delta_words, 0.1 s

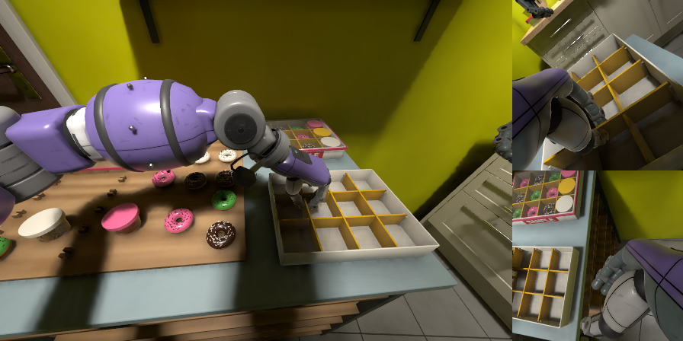R 420 140 219, -65 61 -46, -2 59 81, 39, tips 15 20 124, 21 74 125, 4 74 125, -12 75 122. L 101 285 227, 11 99 4, -99 11 -4, 0, tips 15 -42 123, 23 -55 125, 5 -55 124, -10 -43 55. Base. Camera 322, 0 65 76, 100 0 0

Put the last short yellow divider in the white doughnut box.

R right 0t500500500i500500500m500500500 L down 4t502488496i499506498m500506497r500500500 B500500500
